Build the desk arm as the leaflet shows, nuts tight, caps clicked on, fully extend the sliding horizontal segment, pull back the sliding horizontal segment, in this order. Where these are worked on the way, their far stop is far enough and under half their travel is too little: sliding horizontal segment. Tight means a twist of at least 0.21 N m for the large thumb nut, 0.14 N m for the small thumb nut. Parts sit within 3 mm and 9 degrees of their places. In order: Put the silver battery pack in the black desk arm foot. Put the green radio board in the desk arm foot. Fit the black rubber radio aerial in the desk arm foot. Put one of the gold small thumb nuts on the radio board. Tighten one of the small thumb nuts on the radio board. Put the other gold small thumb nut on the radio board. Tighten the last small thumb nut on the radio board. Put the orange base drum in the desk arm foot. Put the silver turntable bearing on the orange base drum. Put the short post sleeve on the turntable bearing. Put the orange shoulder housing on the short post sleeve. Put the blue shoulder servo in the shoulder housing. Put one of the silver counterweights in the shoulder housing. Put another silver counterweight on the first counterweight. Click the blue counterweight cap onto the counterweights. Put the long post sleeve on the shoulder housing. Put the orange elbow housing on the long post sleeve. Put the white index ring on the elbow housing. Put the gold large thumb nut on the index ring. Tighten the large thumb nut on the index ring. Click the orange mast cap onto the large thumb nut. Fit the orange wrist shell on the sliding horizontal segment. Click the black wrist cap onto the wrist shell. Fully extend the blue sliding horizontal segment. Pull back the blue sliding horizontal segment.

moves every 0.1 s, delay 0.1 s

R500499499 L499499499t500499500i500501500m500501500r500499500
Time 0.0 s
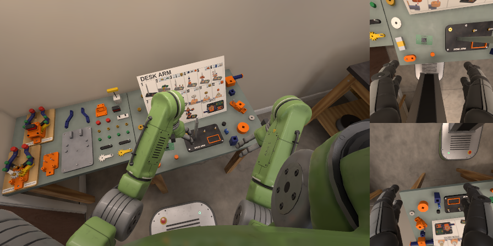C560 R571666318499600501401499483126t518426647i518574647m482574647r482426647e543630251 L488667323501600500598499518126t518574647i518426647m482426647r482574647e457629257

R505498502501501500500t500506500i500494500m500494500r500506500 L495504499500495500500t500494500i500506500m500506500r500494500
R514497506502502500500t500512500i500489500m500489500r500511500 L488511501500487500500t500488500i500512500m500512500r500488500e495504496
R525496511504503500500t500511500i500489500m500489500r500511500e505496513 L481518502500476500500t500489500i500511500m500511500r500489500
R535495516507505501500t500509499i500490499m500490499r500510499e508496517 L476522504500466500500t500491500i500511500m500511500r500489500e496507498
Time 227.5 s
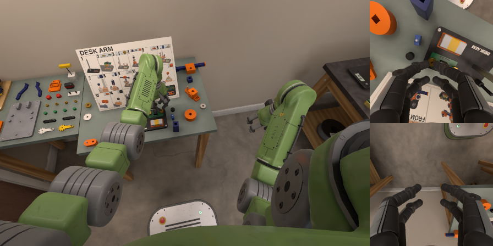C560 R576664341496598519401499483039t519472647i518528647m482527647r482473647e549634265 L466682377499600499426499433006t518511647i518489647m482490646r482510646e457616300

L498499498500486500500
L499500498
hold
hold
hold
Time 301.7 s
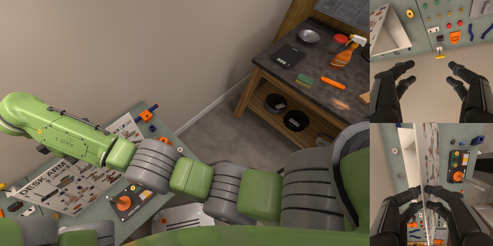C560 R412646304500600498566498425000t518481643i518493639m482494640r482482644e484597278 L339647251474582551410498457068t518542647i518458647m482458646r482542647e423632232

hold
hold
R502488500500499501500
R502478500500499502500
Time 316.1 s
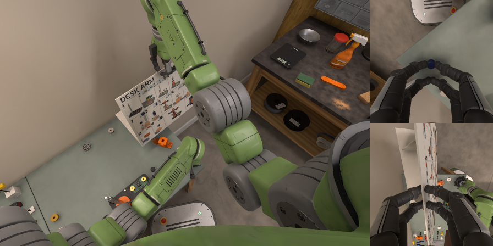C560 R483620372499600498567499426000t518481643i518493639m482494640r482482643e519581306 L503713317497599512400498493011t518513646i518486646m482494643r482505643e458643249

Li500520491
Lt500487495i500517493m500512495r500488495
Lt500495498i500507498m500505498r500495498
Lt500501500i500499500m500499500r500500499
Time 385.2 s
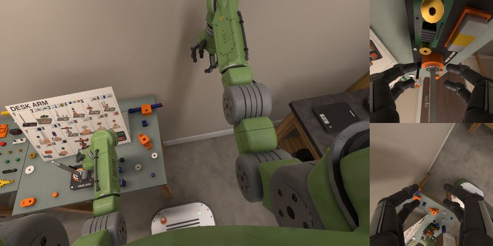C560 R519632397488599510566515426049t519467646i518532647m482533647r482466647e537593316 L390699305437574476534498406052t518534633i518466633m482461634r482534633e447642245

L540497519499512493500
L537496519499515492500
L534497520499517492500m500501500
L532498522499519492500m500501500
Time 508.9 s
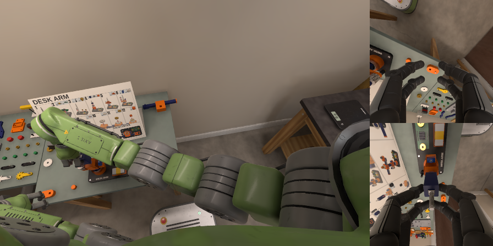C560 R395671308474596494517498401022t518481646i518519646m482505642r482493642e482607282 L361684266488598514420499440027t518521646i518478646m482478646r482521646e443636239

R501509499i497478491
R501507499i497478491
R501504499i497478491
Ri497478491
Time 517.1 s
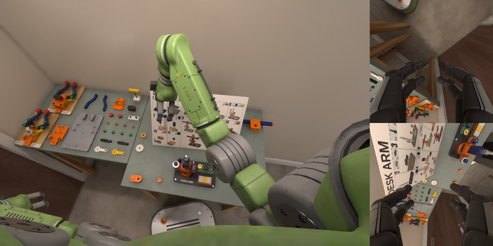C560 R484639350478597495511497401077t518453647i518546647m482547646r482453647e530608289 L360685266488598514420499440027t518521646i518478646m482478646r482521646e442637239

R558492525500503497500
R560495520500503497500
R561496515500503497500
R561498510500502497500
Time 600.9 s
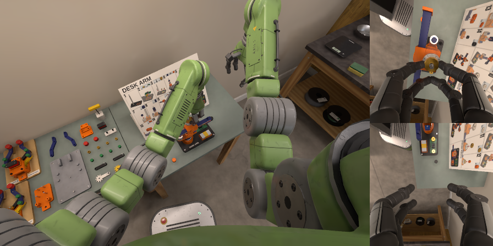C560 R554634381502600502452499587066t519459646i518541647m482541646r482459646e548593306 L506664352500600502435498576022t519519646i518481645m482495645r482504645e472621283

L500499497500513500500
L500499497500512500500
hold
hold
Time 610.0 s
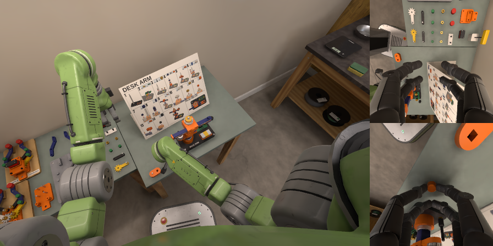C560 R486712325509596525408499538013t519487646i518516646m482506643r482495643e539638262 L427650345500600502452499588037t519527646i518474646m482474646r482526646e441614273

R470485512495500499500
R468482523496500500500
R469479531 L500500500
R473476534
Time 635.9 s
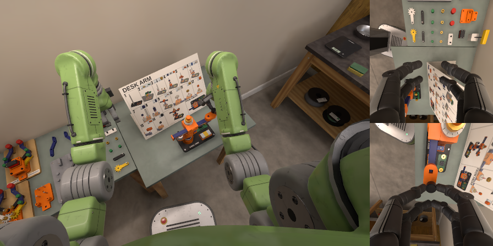C560 R534659360511599510439499579016t519484646i518516646m482506643r482492643e540623283 L427651345500600502452499588037t519527646i518474646m482474646r482526646e441615272

Ri500491497
hold
hold
hold
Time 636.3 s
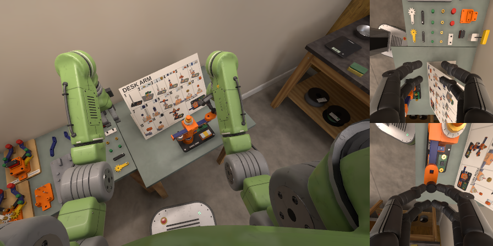C560 R534658360511599510439499579016t519484646i518516646m482507643r482492643e540623283 L427651345500600502452499588037t519527646i518474646m482474646r482526646e441615273

hold
R501500498
R502501497499499500500
R501502497
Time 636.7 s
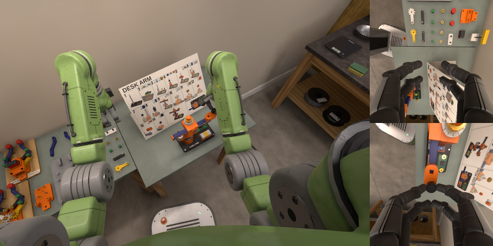C560 R534659359511599510439499579016t519484646i518516646m482507643r482492643e541623283 L427651345500600502452499588037t519527646i518474646m482474646r482526646e441615272

R501503497
R500504498
R500504499
R499504499
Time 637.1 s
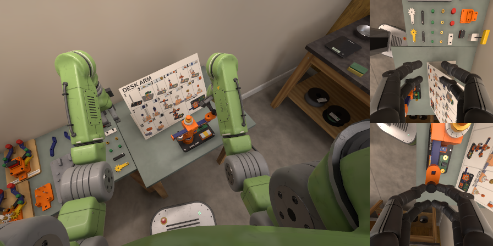C560 R534660359511599509439500579016t519484646i518516646m482507643r482492643e541624283 L427651345500600502452499588037t519527646i518474646m482474646r482526646e441615272

R500505499
hold
hold
hold
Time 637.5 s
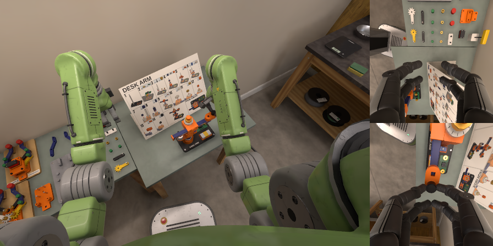C560 R534662359511599509439500579016t519484646i518516646m482507643r482492643e541625283 L427651345500600502452499588037t519527646i518474646m482474646r482526646e441615272

Rt500508497i500488496m500497499r500503499
Rt500513495i500481492m500491496r500509496
R500500499t500515494i500479491m500488495r500512495
R500502499t500516493i500478490m500488494r500512494
R500504499
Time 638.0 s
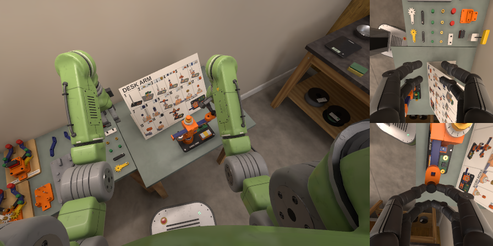C560 R534662359511599509439500579015t519485646i518516646m482505643r482493643e541625282 L427651345500600502452499588037t519527646i518474646m482474646r482526646e441615272

R501506499t500517492i500476489m500487493r500514493
R501508499t500520491i500472487m500483491r500518491
R501511499t500523489i500468484m500479488r500522488
R501514498t500526486i500464480m500475484r500525484
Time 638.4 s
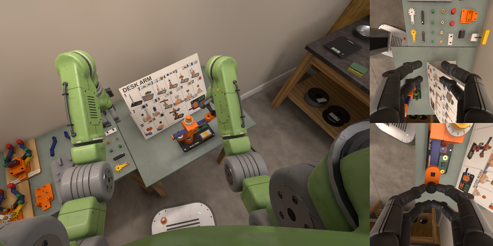C560 R534663360511599510439499579014t518485646i518515645m482504642r482494643e541626283 L427651345500600502452498588037t519527646i518474646m482474646r482526646e441615273

R501516498t500529484i500461477m500472481r500528481
R501517497t500531482i500458474m500469478r500531478
R502517497t500532481m500469477r500532477
R502515497i500458474
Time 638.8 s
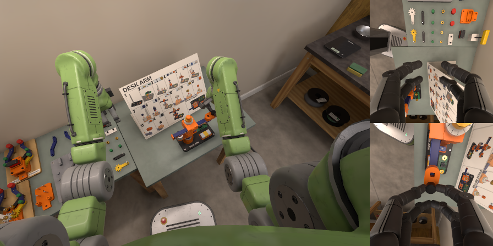C560 R534664361510599510439498579013t518485646i518514644m482504642r482494643e541627284 L427651346500600502452498588037t519527646i518474646m482474646r482526646e441615274

R501507497
R501500497
R501499497
R501500497500500499500
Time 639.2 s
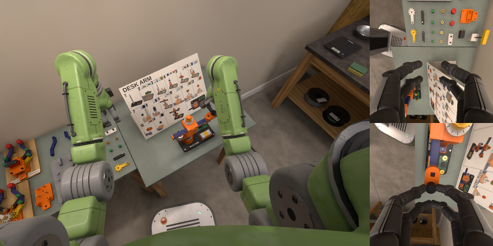C560 R534663359510599509439499579013t518485646i518515645m482504642r482494642e541625283 L427651345500600502452499588037t519527646i518474646m482474646r482526646e441615273

hold
hold
R501500498t500524488i500466481m500475484r500525484
R501498499t500509497i500487496m500491496r500509496
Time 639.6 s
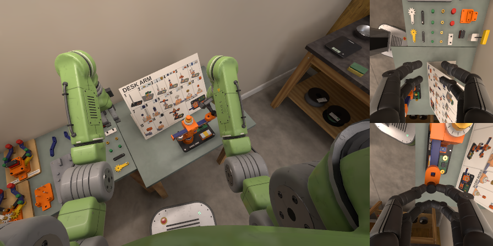C560 R534662359510599509439499579014t518485646i518515645m482504642r482494643e541626282 L427651345500600502452499588037t519527646i518474646m482474646r482526646e441615273

Rt500499500i500500501m500501500r500500501
Rt500499500i500501500r500499500
R501499499t500499499i500501499m500501499r500499499
R500497499t500499499i500502499m500501499r500498499
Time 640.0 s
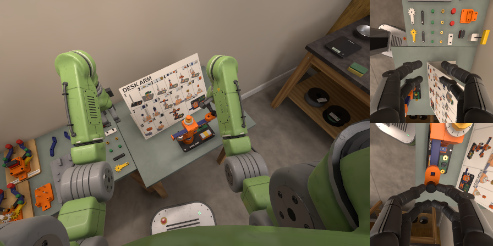C560 R534662359511599509439499579019t518483646i518517646m482506643r482492643e541625282 L428651345500600502452499588037t519527646i518474646m482474646r482526646e441615272

R499488498t500495500i500505500m500507501r500493501
R497479497499497501500t500493501i500508501m500513503r500488503
R496477496496484503500t500495501i500506501m500514503r500488503
R495482494493469507500i500502501r500491502
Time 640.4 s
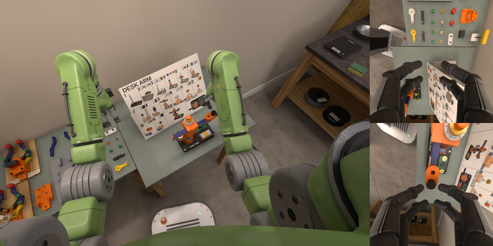C560 R533656358508599508432500574031t518476646i518524646m482517645r482482645e541621283 L427651345500600502452499588037t519527646i518474646m482474646r482526646e441615272

R493490494493460510500m500506501r500495501
R493496494494458511500m500503501
R493499494495457512500m500502501r500498500
R494499495497458513500
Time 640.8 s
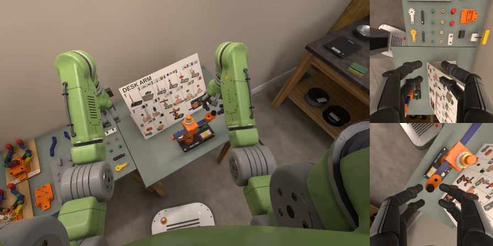C560 R529653356491600499403492524032t518476647i518524647m482523646r482477646e542614285 L427651345500600502452499588037t519527646i518474646m482474646r482526646e441615272

R494500495499458515500r500499500
R494499495501459516500e505483504 Le500501501
R494499494503459516500
R494499494505460517500
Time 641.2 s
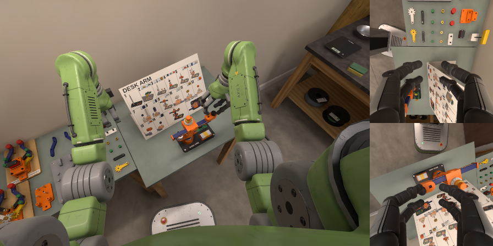C560 R526655354474596489410471467032t518476647i518524647m482523646r482476646e545610286 L427652345500600502452498588037t519527646i518474646m482474646r482526646e441617272

R494501495506460518500
R494500495508461519500
R494502495509462520500
R494502495511463522500
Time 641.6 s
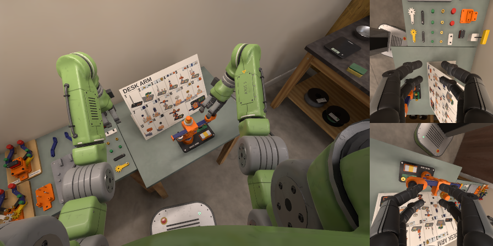C560 R523655352458588479451458423032t518476647i518524647m482523646r482476646e546606288 L427652345500600502452499588037t519527646i518474646m482474646r482526646e441617272

R494503495512464523500
R495504495514465523500e505502510
R494505495516466524500e505505509
R493506495517467524500
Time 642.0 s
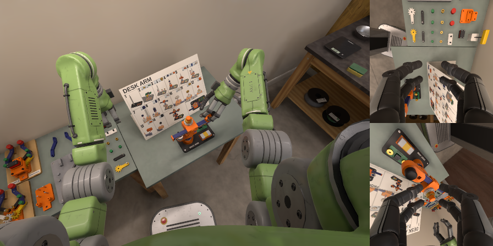C560 R520656350444577469508468406032t518476647i518524647m482523646r482476646e548606292 L427652345500600502452498588037t519527646i518474646m482474646r482526646e441616272

R493508494518469525500
R494510494518473524500e504506508
R496507495512483516500e502508505
hold
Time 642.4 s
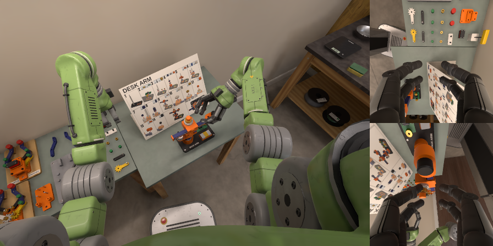C560 R518658348434565462548498412032t518476647i518524647m482523646r482476646e550607295 L427651345500600502452499588037t519527646i518474646m482474646r482526646e441616272

R500499499501499501500
hold
hold
hold
R499511500t500502500i500498500m500498500r500501500
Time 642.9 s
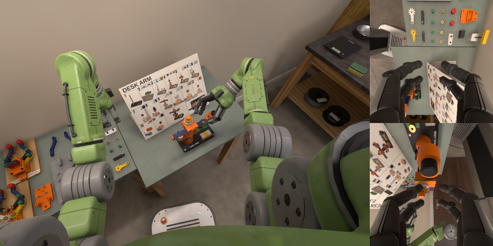C560 R518658349434565462549499413032t518476647i518524647m482523646r482476646e550607295 L427651345500600502452499588037t519527646i518474646m482474646r482526646e441616273

R499522501500499499500t500506498i500491497m500492498r500508498
R500526500t500502500i500498500m500498500r500502500
R501523500i500501501m500501501
R501514499t500498501m500503501
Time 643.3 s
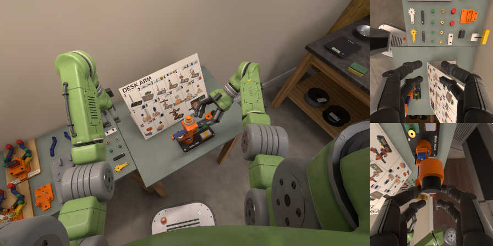C560 R517667349435565461550498414024t518479646i518519646m482519646r482480646e550611297 L427651345500600502452499588037t519527646i518474646m482474646r482526646e441616272

R500505499i500502500
hold
hold
hold
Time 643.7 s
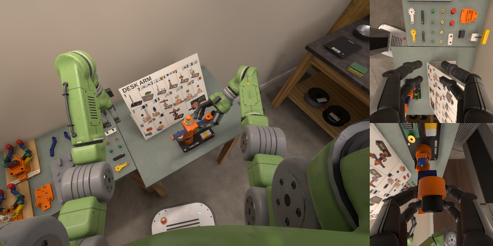C560 R517669349435565461550498413028t518478647i518522646m482522647r482479646e550612297 L427651345500600502452499588037t519527646i518474646m482474646r482526646e441616272

hold
Rt500505500i500496500m500495500r500504500
R500499499
Rt500505500i500496500m500495500r500504500
Rt500505500i500496500m500495500r500504500
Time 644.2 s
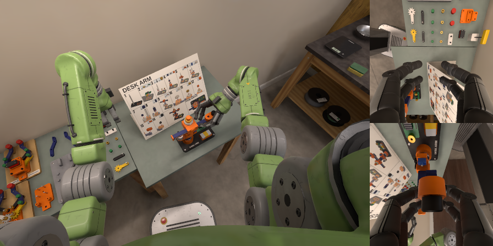C560 R517669349435565461550498413020t518483647i518519646m482518647r482482646e550612297 L427651345500600502452499588037t519527646i518474646m482474646r482526646e441616272

Rt500505500i500496500m500495500r500504500
Rt500505500i500496500m500495500r500504500
Rt500500499i500498500m500495500r500504500
Rt500499500i500501500m500495500r500504501
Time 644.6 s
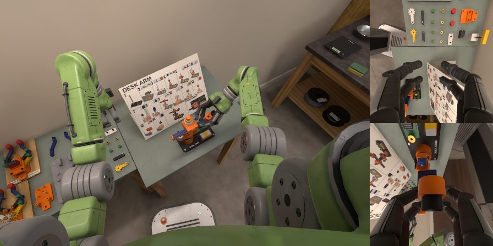C560 R518669349435565461550498413013t518487647i518516647m482512647r482486646e550612297 L427651345500600502452499588037t519527646i518474646m482474646r482526646e441616272

Rm500495500r500504501
Rm500495500r500505500
Rm500495500r500506500
Rt500507497i500492497m500492496r500509496
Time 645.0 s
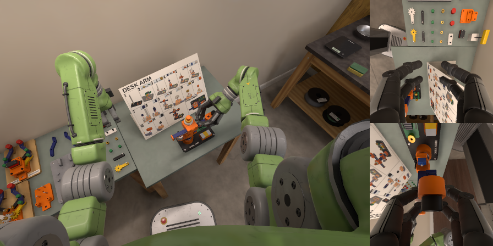C560 R517669349435565461550498413016t518485647i518517647m482507647r482491647e550612297 L427651345500600502452499588037t519527646i518474646m482474646r482526646e441616272

Rt500520491i500473488m500476485r500525486
Rt500529483i500460475m500463471r500538471
Rt500532480i500457470m500460467r500541467
Ri500458471r500540468
Rt500530481m500461469
hold
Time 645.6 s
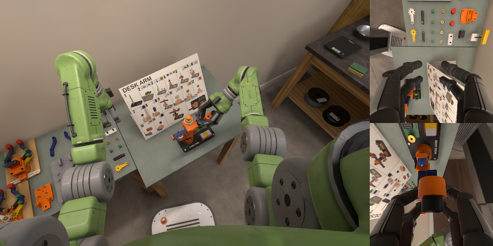C560 R517669349435565461550498413009t518489646i518514646m482504645r482494645e550612297 L427651345500600502452499588037t519527646i518474646m482474646r482526646e441616272

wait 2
R506499502
R512499506
R519499510
R521499511e509498514 Le500499502
R522499511
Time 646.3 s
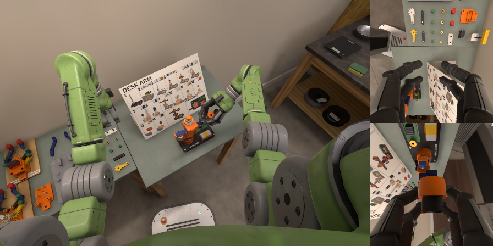C560 R523669352435565461550498413009t518489646i518514646m482504645r482494645e553610302 L428651345500600502452499588037t519527646i518474646m482474646r482526646e441615273

R522499511
R519499509
R515499507
R509499503
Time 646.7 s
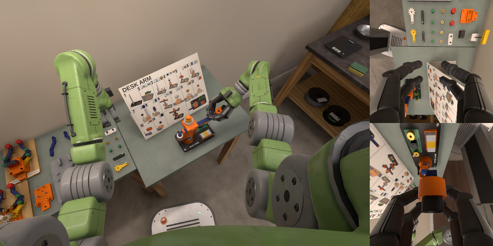C560 R530669357435565461550498413009t518489646i518514646m482504645r482494645e556607307 L427650345500600502452499588037t519527646i518474646m482474646r482526646e441615272

hold
hold
hold
hold
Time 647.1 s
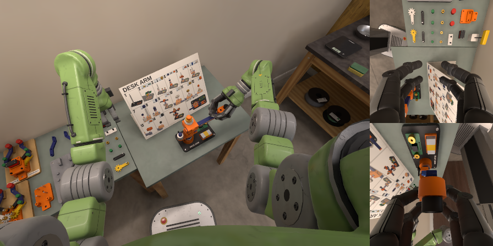C560 R532669357435565461550498413009t518489646i518514646m482504645r482494645e557607308 L428650345500600502452499588037t519527646i518474646m482474646r482526646e442615272

R497499496
R491498492
R483498488
R479498485
